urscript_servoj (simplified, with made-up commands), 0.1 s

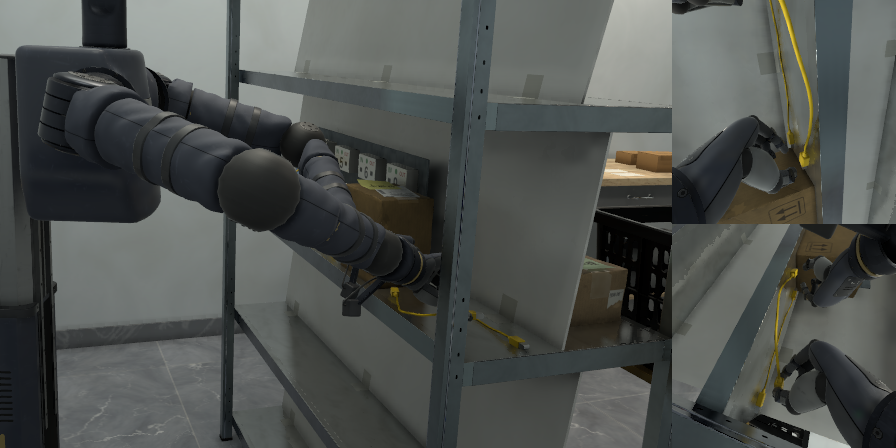R joints 78 43 -106 96 3 -18 15, 653 -123 51, 82 -8 -57, 10 100 0, 3, tips 15 33 124, 16 58 126, 7 45 63, -10 43 56, -22 42 51. L joints 76 7 -108 84 25 -106 56, 577 100 39, 10 81 -57, -99 13 0, 12, tips 15 -27 125, 15 -66 126, 7 -43 74, -10 -40 66, -22 -39 60. Torso joints 754. Base. Camera 337 -1298 453, 8 97 -21, 100 -7 5
right: servoj([1.3586, 0.7520, -1.8547, 1.6669, 0.0551, -0.3123, 0.2694])
right: rq_move(246)
right: set_thumb([0.015, 0.033, 0.124])
right: set_index([0.016, 0.058, 0.126])
right: set_middle([0.007, 0.045, 0.063])
right: set_ring([-0.010, 0.043, 0.056])
right: set_little([-0.022, 0.042, 0.051])
left: servoj([1.3294, 0.1255, -1.8764, 1.4624, 0.4430, -1.8450, 0.9754])
left: rq_move(222)
left: set_thumb([0.015, -0.027, 0.125])
left: set_index([0.015, -0.066, 0.126])
left: set_middle([0.007, -0.043, 0.074])
left: set_ring([-0.010, -0.040, 0.066])
left: set_little([-0.022, -0.039, 0.060])
set_torso([0.754])
set_base([0.000, 0.000, 0.0000])

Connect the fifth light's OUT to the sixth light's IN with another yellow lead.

right: servoj([1.3638, 0.7487, -1.8617, 1.6619, 0.0598, -0.3018, 0.2664])
right: rq_move(255)
right: set_thumb([0.016, 0.040, 0.122])
right: set_index([0.017, 0.051, 0.124])
right: set_ring([-0.010, 0.043, 0.057])
right: set_little([-0.021, 0.041, 0.051])
left: servoj([1.3280, 0.1250, -1.8767, 1.4637, 0.4413, -1.8455, 0.9773])
left: rq_move(224)
left: set_thumb([0.015, -0.028, 0.125])
left: set_index([0.016, -0.067, 0.126])
